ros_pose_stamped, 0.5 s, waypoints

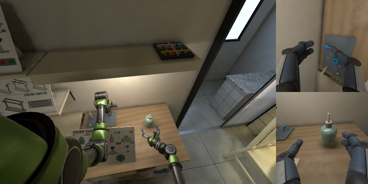R 541 99 134, 81 51 -29, 54 -84 0, 105, tips 0 -62 146, 12 61 147, -12 61 147. L 579 467 173, 53 18 -83, -73 -40 -55, 44, tips 0 31 146, 12 -30 147, -12 -30 147. Base. Camera 109 31 970, 66 25 -71, 36 -93 0
right_pose: {position: {x: 0.5408, y: 0.0994, z: 0.1338}, orientation: {x: -0.772, y: -0.227, z: -0.571, w: 0.166}}
right_gripper: {position: 0.1054}
right_thumb: {thumb_x: 0.0000, thumb_y: -0.0618, thumb_z: 0.1458}
right_index: {index_x: 0.0115, index_y: 0.0607, index_z: 0.1470}
right_middle: {middle_x: -0.0115, middle_y: 0.0607, middle_z: 0.1470}
left_pose: {position: {x: 0.5788, y: 0.4669, z: 0.1730}, orientation: {x: -0.815, y: 0.499, z: -0.189, w: 0.224}}
left_gripper: {position: 0.0439}
left_thumb: {thumb_x: 0.0000, thumb_y: 0.0309, thumb_z: 0.1457}
left_index: {index_x: 0.0115, index_y: -0.0299, index_z: 0.1469}
left_middle: {middle_x: -0.0115, middle_y: -0.0304, middle_z: 0.1469}
base: {forward: 0.0000, left: 0.0000, turn_left: 0.000}

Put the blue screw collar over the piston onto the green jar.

right_pose: {position: {x: 0.5651, y: 0.0947, z: 0.1234}, orientation: {x: -0.779, y: -0.207, z: -0.571, w: 0.156}}
right_gripper: {position: 0.1057}
right_thumb: {thumb_x: 0.0000, thumb_y: -0.0621, thumb_z: 0.1457}
right_index: {index_x: 0.0115, index_y: 0.0615, index_z: 0.1467}
right_middle: {middle_x: -0.0115, middle_y: 0.0615, middle_z: 0.1467}
left_pose: {position: {x: 0.5432, y: 0.5222, z: 0.1270}, orientation: {x: -0.632, y: 0.748, z: -0.138, w: 0.148}}
left_gripper: {position: 0.0436}
left_thumb: {thumb_x: 0.0000, thumb_y: 0.0314, thumb_z: 0.1462}
left_index: {index_x: 0.0115, index_y: -0.0289, index_z: 0.1468}
left_middle: {middle_x: -0.0115, middle_y: -0.0300, middle_z: 0.1468}
base: {forward: 0.0000, left: -0.0001, turn_left: 0.000}
